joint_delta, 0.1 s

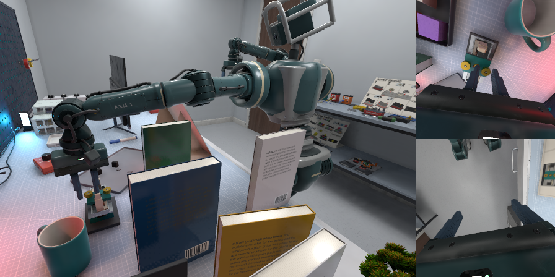R joints 109 11 -83 87 -71 101 -101, 416 15 289, 0 0 -100, 0 100 0, 110. L joints 81 121 -103 43 109 -79 -76, -58 801 89, 0 0 -100, -7 100 0, 27. Torso joints 304. Base. Camera -589 766 432, 79 -48 -38, -50 -86 5

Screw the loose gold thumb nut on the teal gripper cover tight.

R501500501499501501499500 L467497487502542516765500 T499 B500500500
